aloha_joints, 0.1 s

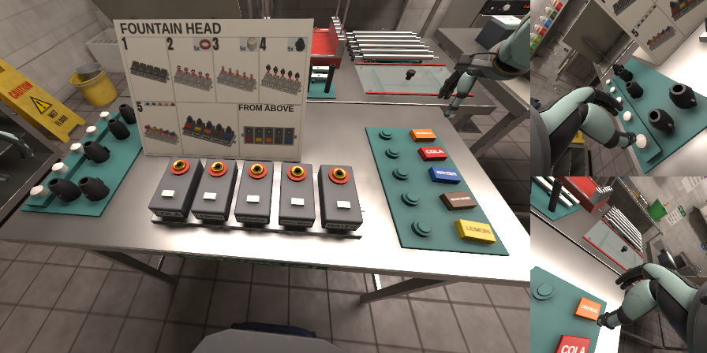R joints 100 78 -75 82 95 -77 70, 678 -370 117, 0 0 -100, 96 -26 0, 59, tips 13 3 105, 18 75 105, 4 75 105. L joints 105 131 -95 111 119 -55 16, 434 528 110, 0 -1 -100, -100 -1 0, 42, tips 12 -12 104, 18 -67 105, 4 -67 105. Torso joints 130. Base. Head 5 37. Camera 225 8 405, 59 7 -80, 9 -100 -3
[1.840, 2.287, -1.662, 1.939, 2.075, -0.958, 0.276, 0.52, 0.012, -0.012, 0.104, 0.018, -0.067, 0.105, 0.004, -0.067, 0.105, 1.740, 1.361, -1.312, 1.437, 1.666, -1.338, 1.215, 0.73, 0.013, 0.003, 0.105, 0.018, 0.075, 0.105, 0.004, 0.075, 0.105, 0.130, 0.000, 0.000, 0.000, 0.090, 0.648]

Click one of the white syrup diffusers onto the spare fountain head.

[1.867, 2.298, -1.754, 1.881, 2.181, -0.924, 0.021, 0.52, 0.012, -0.012, 0.104, 0.018, -0.067, 0.105, 0.004, -0.067, 0.105, 1.739, 1.361, -1.312, 1.436, 1.666, -1.338, 1.214, 0.74, 0.013, 0.003, 0.105, 0.018, 0.075, 0.105, 0.004, 0.075, 0.105, 0.130, 0.000, 0.000, 0.000, 0.089, 0.648]
